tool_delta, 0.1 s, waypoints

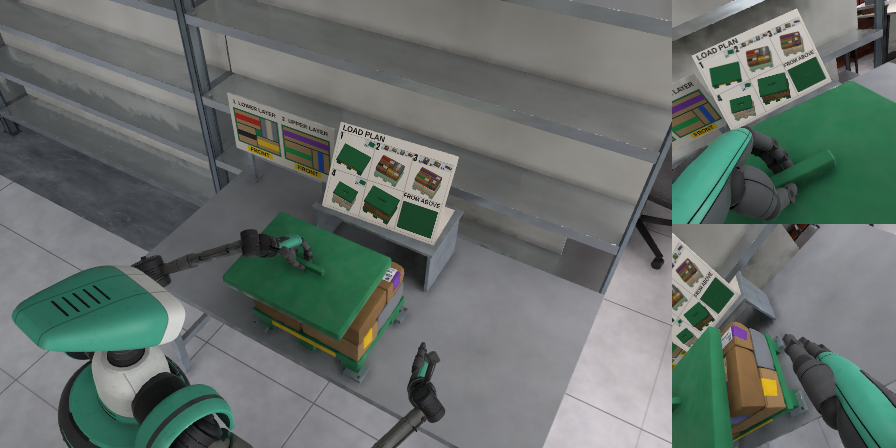R 112 1358 894, -71 28 65, 68 51 52, 30, tips 56 104 74, 27 145 95, 5 153 102, -17 145 98, -40 123 85. L -135 1337 1209, 32 95 -4, -53 15 -83, 13, tips 16 -38 124, 23 -66 125, 6 -65 125, -10 -43 56, -22 -42 51. Base. Camera 1643, -2 70 72, 100 3 0

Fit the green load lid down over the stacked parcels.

R500499499499501500499t501500500i500500500m500501500l500500500 L505492506502503500487t503478491i499511497m500510496r500501501l501501502 B500500500
